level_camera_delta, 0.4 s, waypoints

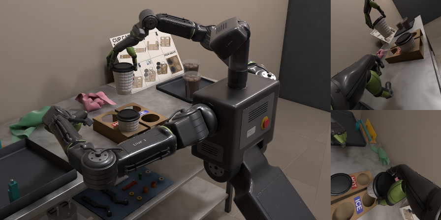R -170 577 1576, 1 100 0, -100 1 6, 87, tips 15 0 125, 21 103 125, 4 103 125, -13 98 122, -28 98 106. L -304 731 1312, 6 93 37, -16 37 -91, 30, tips 16 -16 107, 16 -78 108, 6 -43 74, -10 -40 66, -21 -39 60. Base. Camera 842, 0 44 90, 100 0 0

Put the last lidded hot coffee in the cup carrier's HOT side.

R446539446500479501485t501531498i499485503m501490501r500495501l500500500 L500500499t500500499i500500500m500500500r500500500l500500499 B500500500
